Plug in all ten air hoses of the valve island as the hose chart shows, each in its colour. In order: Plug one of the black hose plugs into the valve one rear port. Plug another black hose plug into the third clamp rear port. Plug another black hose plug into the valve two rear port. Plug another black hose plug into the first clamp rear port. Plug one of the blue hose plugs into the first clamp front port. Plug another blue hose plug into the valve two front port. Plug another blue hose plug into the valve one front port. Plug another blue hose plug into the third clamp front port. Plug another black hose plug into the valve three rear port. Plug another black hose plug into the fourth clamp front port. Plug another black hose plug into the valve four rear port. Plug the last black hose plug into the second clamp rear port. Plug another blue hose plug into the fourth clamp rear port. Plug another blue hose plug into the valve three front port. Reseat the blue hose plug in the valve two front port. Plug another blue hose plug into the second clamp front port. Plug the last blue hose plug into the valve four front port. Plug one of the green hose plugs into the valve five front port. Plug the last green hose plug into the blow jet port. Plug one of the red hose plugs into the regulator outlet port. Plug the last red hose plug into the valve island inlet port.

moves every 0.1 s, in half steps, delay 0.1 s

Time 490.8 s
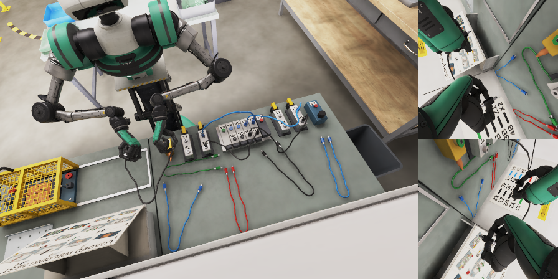C562 R388693332476538411597516481001t518535606i519557607m507545563r490543556l478542551e293668387 L439693345564552443572486568003t517466607i519443607m507455563r489457556l478458550e494670437

R484512523485470489500 L508508529484534501500t502491495i501507496
R485512525485468489500 L509510530484534501500t501490494i500509495
R485514525483470490500 L508512533484532501500t502488493i502510494
R485514527483470490500 L510512535482532503500t502486492i502512493
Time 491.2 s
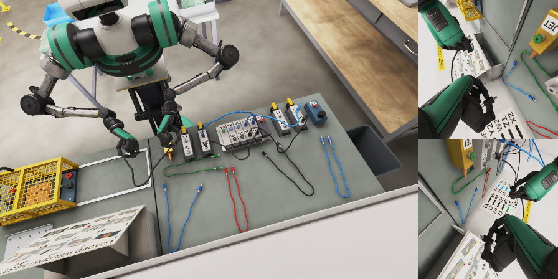C562 R386696337499529404600507501001t518535606i519557607m507545563r490543556l478542551e281663395 L440695350548545425586494551003t518466607i519443607m507455563r489457556l478458550e503664451

R485516527485470489500 L511514536482532503500t502484491i502513492
R483516529485470489500 L512514538484532501500t502486492i500512493
R485522535486474490500 L514518544486526500500t502484491i499513492
R492524545488478494500 L517522552488518501500t503482490i501514491
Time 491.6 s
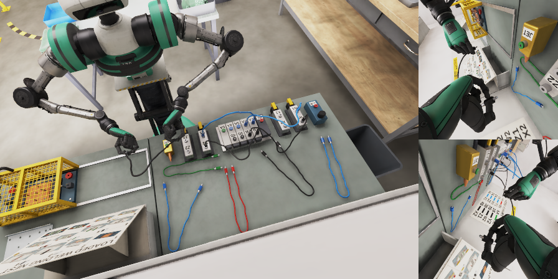C562 R384699343520519404598501520001t517535606i519557607m507545563r490543556l478542551e273660404 L442697357531536412595499533003t518466607i519443607m507455563r489457556l478458550e507656465

R512528560493486497500 L521528566493500500500t503482489i503514491
R533530572 L528530578497484499500
R550530575499500498500 L537530581497474499500i503514492
R557530568 L546528577498472501500
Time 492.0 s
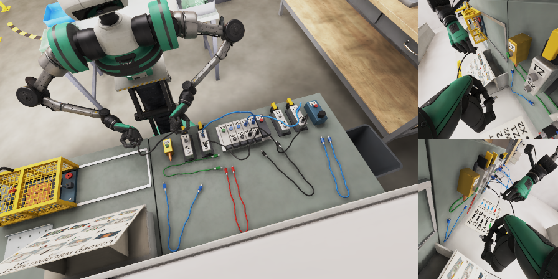C562 R389705356526516405597500526001t517535606i519557607m507545563r490543556l478542551e275666407 L447703372536533413592500538003t518466607i519443607m507455563r489457556l478458550e509650476

R568528555e549566497 L557528561500468500500
R577526544 L562526544500464500500
R584522537 L565524530499462498500
R584520534 L564520526499462498500
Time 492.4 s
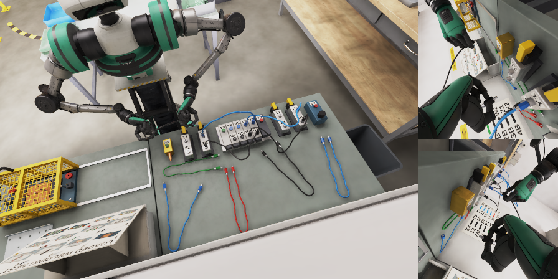C562 R404710366525515404597500525001t517535606i519557607m507545563r490543556l478542551e286680407 L460708383554533423582501558003t518466607i519443607m507455563r489457556l478458550e509645479

R577516534 L559516522501464497500
R567512529 L550512519502470499500
R548508520e545526498 L536508514500478500500
R532504514 L525504507500484500500t502484490i503512493
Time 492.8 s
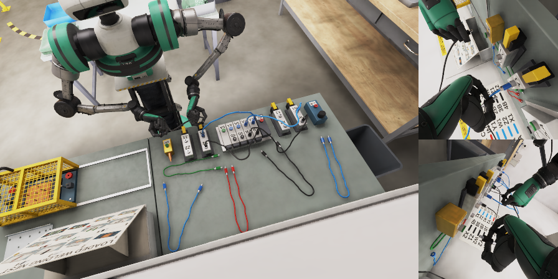C562 R418713372525515404597500525001t517535606i519557607m507545563r490543556l478542551e299689408 L470711387569533435568501573003t518466607i519443607m507455563r489457556l478458550e509646479

R516502509 L512502504t501488493i501508496m500500499
Lt501491495i501505498
hold
hold
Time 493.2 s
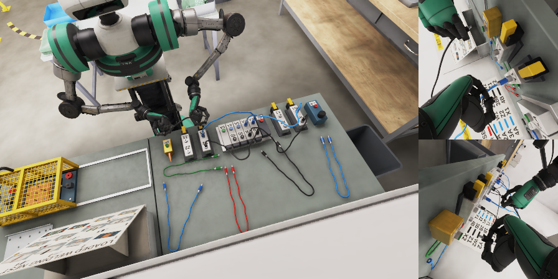C562 R420713373525515404597500526001t517535606i519557607m507545563r490543556l478542551e301690408 L472711388571533438565500576003t518466607i518443607m507455562r489457556l478458550e509646479

Lm500500501
hold
hold
L499498498
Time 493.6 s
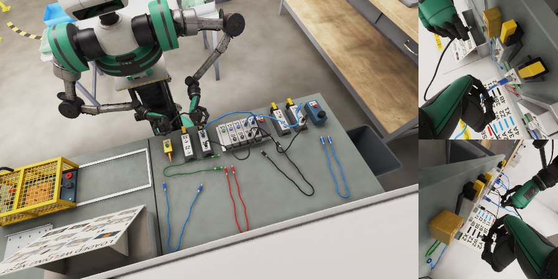C562 R420713373525515405597500526001t517535606i519557607m507545563r490543556l478542551e301690408 L472711388571533438565500576002t518466607i519442608m507455563r489457556l478458550e509646479

hold
hold
hold
Rt504515492
hold
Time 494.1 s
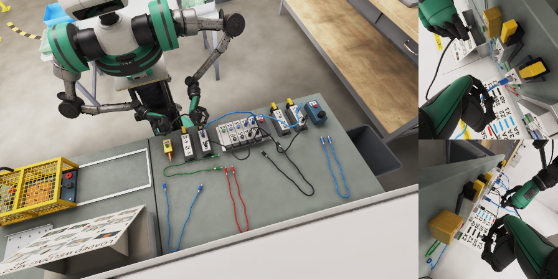C562 R420713373525515405597500526001t518535606i519557607m507545563r490543556l478542551e301690408 L472711388571533438565500576002t518466607i519442608m507455563r489457556l478458550e509646479

hold
hold
hold
L513502501499496498500
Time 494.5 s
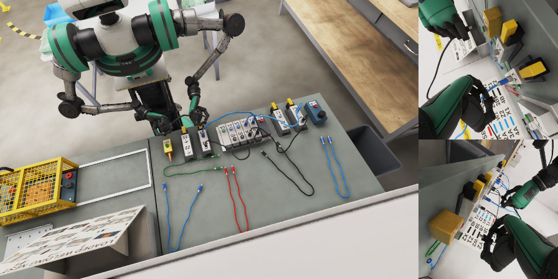C562 R419713373525515405597500526001t519534606i519557607m507545563r490543556l478542551e301690408 L472711388571533438565500576002t518466607i519442608m507455563r489457556l478458550e509646479

L528502498499492498500
L545504495498486497500
L556506490497482495500
L561508489497482495500
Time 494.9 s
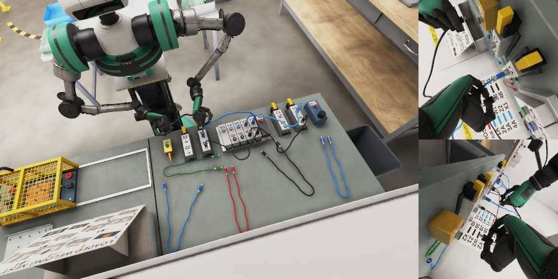C562 R419713373525515405597500526001t519534606i519557607m507545563r490543556l478542551e301690408 L480712387577530444559500581002t518466607i519442608m507455563r489457556l478458550e509646479

L561508487497482495500
L562508484497482495500
L561508482497482495500e500510490
L560508481498486497500
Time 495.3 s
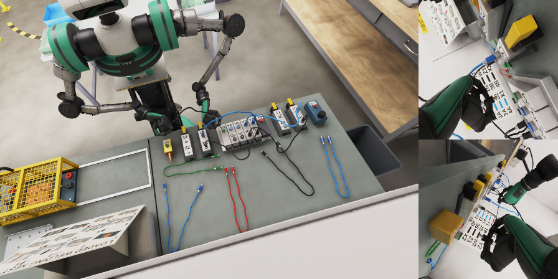C562 R419713373525515405597500526001t519534606i519557607m507545563r490543556l478542551e301690408 L491714385583527452550500587002t518466607i519442608m507455563r489457556l478458550e509647479

L560510481499490498500
L558512479499494498500
R500498500 L559512476499496498500
L558512474499496498500
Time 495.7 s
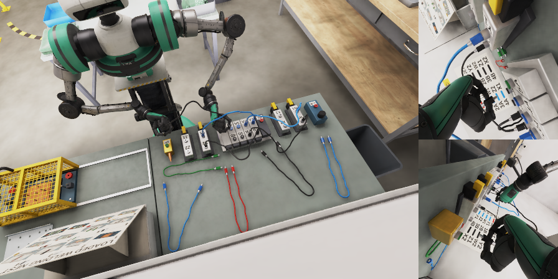C562 R419713373525515405597500526001t519534606i519557607m507545563r490543556l478542551e301691408 L505716380587525457544500590002t518466607i519442608m507455563r489457556l478458550e509648477

L555512474t500492495i501506497
L547512477500498500500t500490494i501508496
L541510479t501489493i502509495
L530506487t501487492i502511493
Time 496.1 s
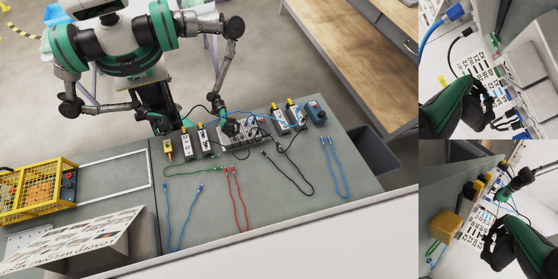C562 R420713373525515405597500526001t519534606i519557607m507545563r490543556l478542551e301691407 L515719375588524459542500591002t518466607i518442608m507455563r489457556l478458550e509649476

L520504491t501491495i502507496m500500499
L509502496t501492496i501506497
L503500498
hold
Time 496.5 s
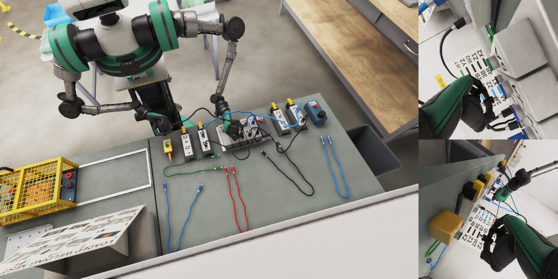C562 R420713373525515405597500526001t520534606i519557607m507545563r490543556l478542551e301691408 L518719374588524459542500591002t518465607i518442608m507455562r489457556l478458550e509650476

hold
Rt501515492
hold
hold
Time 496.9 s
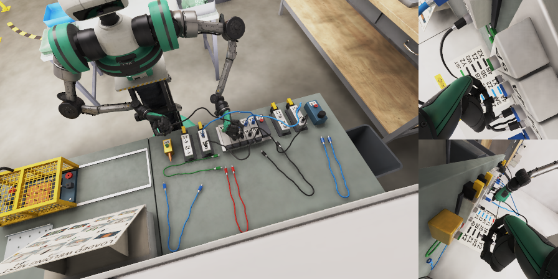C562 R420713373525515405597500526001t519534606i519557607m507545563r490543556l478542551e301691408 L518719374588524459542500591002t518465607i518442608m507455562r489457556l478458550e509650476

hold
hold
hold
hold
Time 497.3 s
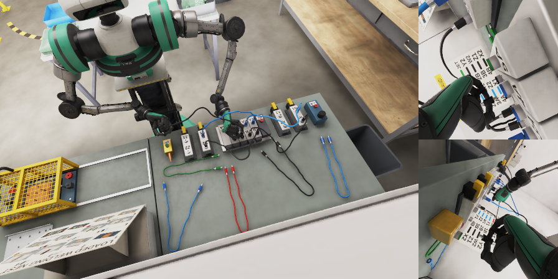C562 R420713373525515405597500526001t519534606i519557607m507545563r490543556l478542551e301691408 L518719374588524459542500591002t518465607i518442608m507455562r489457556l478458550e509650476

hold
hold
hold
hold
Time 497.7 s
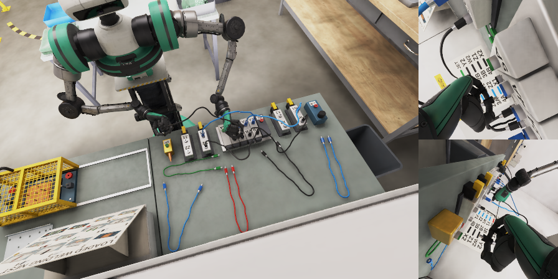C562 R420713373525515405597500526001t519534606i519557607m507545563r490543556l478542551e301691408 L518719374588524459542500591002t518465606i518442608m507455562r489457556l478458550e509650476

hold
Lt501493496i502507496m500500501
hold
hold
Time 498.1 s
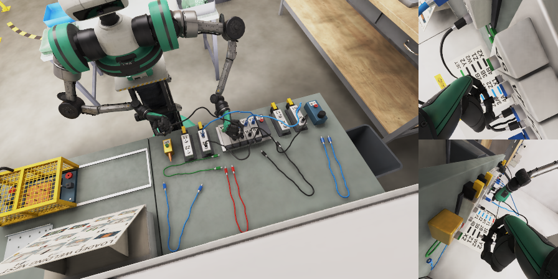C562 R420713373525515405597500526001t519534606i519557607m507545563r490543556l478542551e301691408 L518719374588524459542500591002t518465606i519442608m507455562r489457556l478458550e509650476

hold
hold
hold
hold
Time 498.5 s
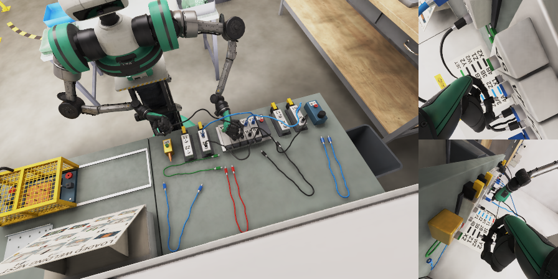C562 R420713373525515405597500526001t519534606i519557607m507545563r490543556l478542551e301691408 L518719374588524459542500591002t518465606i519442608m507455563r489457556l478458550e509650476

hold
hold
hold
hold
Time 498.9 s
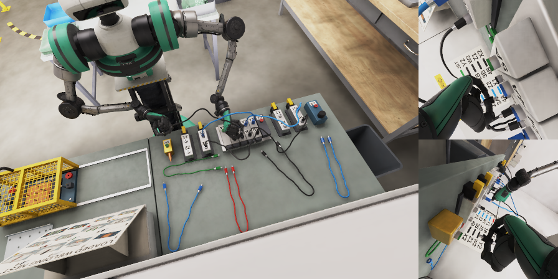C562 R420713373525515405597500526001t519534606i519557607m507545563r490543556l478542551e301691408 L518719374588524459542500591003t518466606i519442608m507455563r489457556l478458550e509650476

hold
hold
hold
hold
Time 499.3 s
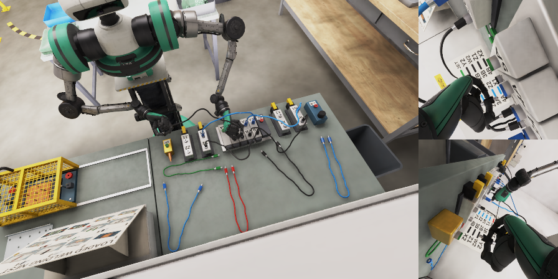C562 R420713373525515405597500526001t519534606i519557607m507545563r490543556l478542551e301691408 L518719374588524459542500591003t518466606i519442608m507455563r489457556l478458550e509650476

L500502500503500501500
L501506502504500502500
L501510502505500504500
L501510502505500504500
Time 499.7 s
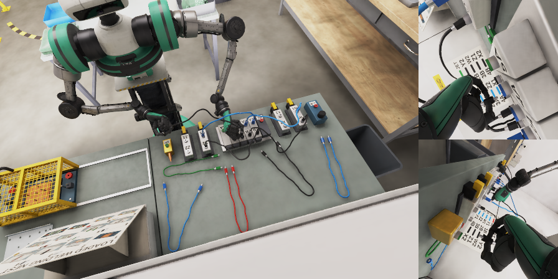C562 R420713373525515405597500526001t518534606i519557607m507545563r490543556l478542551e301691408 L518720374588526459542499591003t518466606i519442608m507455563r489457556l478458550e509650476

L501510502505500504500
L503510501506500505500
L503508501
hold
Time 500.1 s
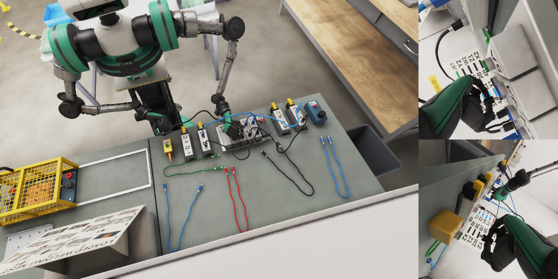C562 R420713373525515405597500526001t518534606i519557607m507545563r490543556l478542551e301691408 L519723374587530460542497590003t518466606i519442608m507455563r489457556l478458550e509649476

Lt501493497i500508495
hold
hold
hold
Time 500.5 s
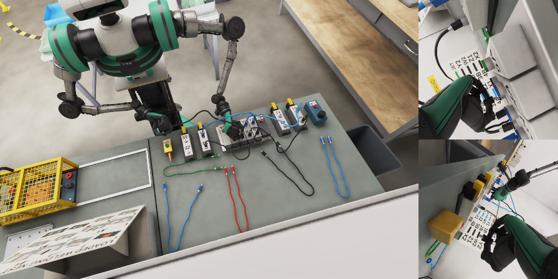C562 R420713373525515405597500526001t518534606i519557607m507545563r490543556l478542551e301691408 L519723374587530460542497590003t518466606i518442608m507455563r489457556l478458550e509649476

hold
hold
hold
hold
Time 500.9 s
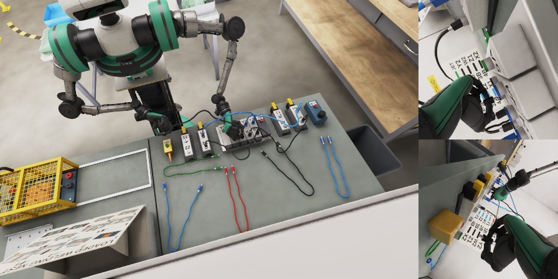C562 R420713373525515405597500526001t518534606i519557607m507545563r490543556l478542551e301691408 L519723375587530460542497590003t518466606i518442608m507455563r489457556l478458550e509649476

hold
hold
hold
hold
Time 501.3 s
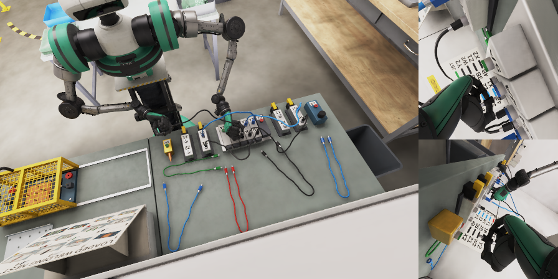C562 R420713373525515405597500526001t518534606i519557607m507545563r490543556l478542551e301691408 L519723375587530460542497590003t518466607i518442608m507455563r489457556l478458550e509649476

hold
hold
hold
hold
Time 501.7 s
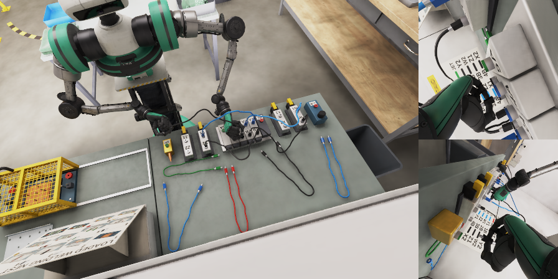C562 R420713373525515405597500526001t518534606i519557607m507545563r490543556l478542551e301691408 L519723375587530460542497590003t518466607i518442608m507455563r489457556l478458550e509649476

hold
hold
hold
hold
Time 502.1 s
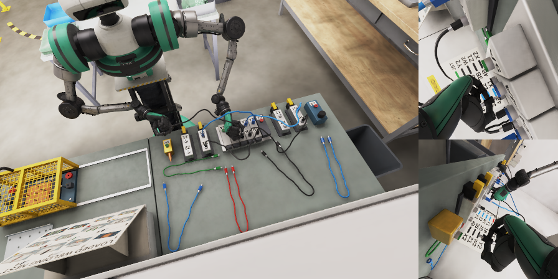C562 R420713373525515405597500526001t518534606i519557607m507545563r490543556l478542551e301691408 L519723375587530460542497590003t518466607i518442608m507455563r489457556l478458550e509649476

hold
hold
hold
hold
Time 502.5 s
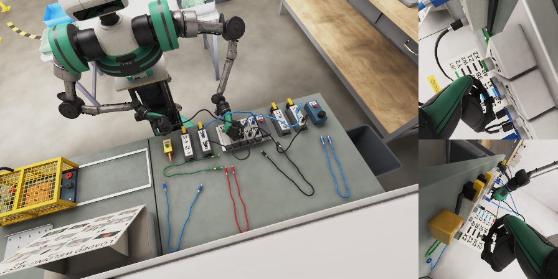C562 R420713373525515405597500526001t518534606i519557607m507545563r490543556l478542551e301691408 L519723375587530460542497590003t518466607i518442608m507455563r489457556l478458550e509649476

hold
hold
hold
hold
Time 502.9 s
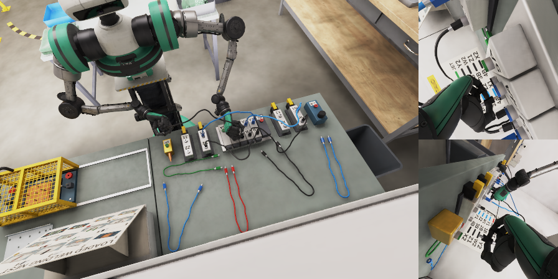C562 R420713373525515405597500526001t518534606i519557607m507545563r490543556l478542551e301691408 L519723375587530460542497590003t518466607i518442608m507455563r489457556l478458550e509649476

hold
L502500499
L502502499
L502504499
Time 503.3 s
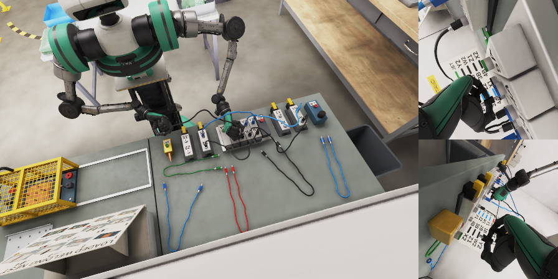C562 R420713373525515405597500526001t518534606i519557607m507545563r490543556l478542551e301691408 L519723374587530460542497591003t518466607i518442608m507455563r489457556l478458550e509649476

L500506500
L500508500
L498510501
L498510501i502509494
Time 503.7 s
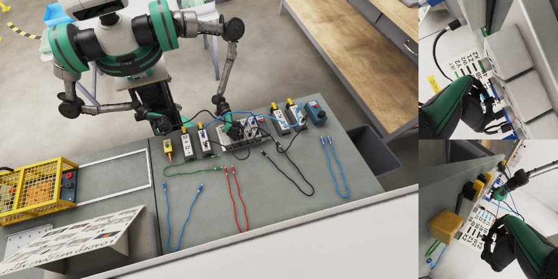C562 R419713373525515405597500526001t518534606i519557607m507545563r490543556l478542551e301691408 L519724374587530460542497591003t517466607i518442608m507455563r489457556l478458550e509651475

L501510502t502490495i502510493
Lt502488494i502512492
Lt503486493i503513492
Lt503485492i503514491
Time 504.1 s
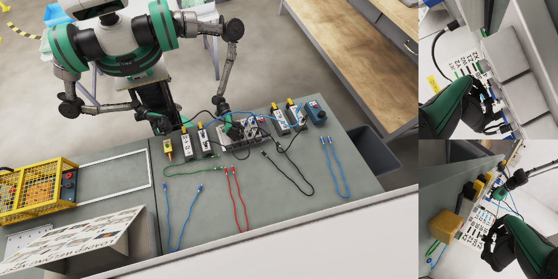C562 R419713373525515405597500526001t518534606i519557607m507545563r490543556l478542551e301691408 L519724374587530460542497591003t517466607i518442607m507455563r489457556l478458550e508651475

Lt503483491i504516490
hold
hold
hold
